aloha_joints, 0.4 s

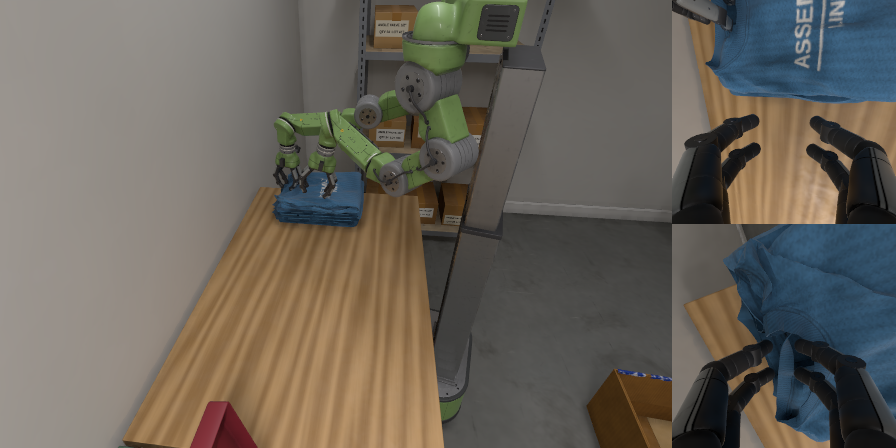R joints -11 26 32 27 150 97 -16, 622 -97 89, 6 0 -100, -100 5 -6, 23, tips 18 -19 147, 18 20 147, -18 19 147, -18 -19 147. L joints -30 -31 68 70 31 -120 82, 442 37 176, 23 5 -97, -95 -22 -24, 56, tips 18 36 147, 18 -36 147, -18 -36 146, -18 35 147. Torso joints 833. Base. Camera -25 1089 868, 28 -76 -59, -94 -35 0
[-0.523, -0.537, 1.191, 1.223, 0.548, -2.089, 1.425, 0.44, 0.018, 0.036, 0.147, 0.018, -0.036, 0.147, -0.018, -0.036, 0.146, -0.018, 0.035, 0.147, -0.188, 0.452, 0.551, 0.467, 2.619, 1.692, -0.277, 0.18, 0.018, -0.019, 0.147, 0.018, 0.020, 0.147, -0.018, 0.019, 0.147, -0.018, -0.019, 0.147, 0.833, 0.000, 0.000, 0.000]

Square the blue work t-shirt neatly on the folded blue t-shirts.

[-0.523, -0.537, 1.191, 1.223, 0.548, -2.089, 1.425, 0.44, 0.018, 0.036, 0.147, 0.018, -0.036, 0.147, -0.018, -0.036, 0.147, -0.018, 0.036, 0.147, -0.189, 0.446, 0.547, 0.470, 2.621, 1.685, -0.273, 0.13, 0.018, -0.016, 0.146, 0.018, 0.016, 0.146, -0.018, 0.015, 0.146, -0.018, -0.015, 0.146, 0.833, 0.000, 0.000, 0.000]
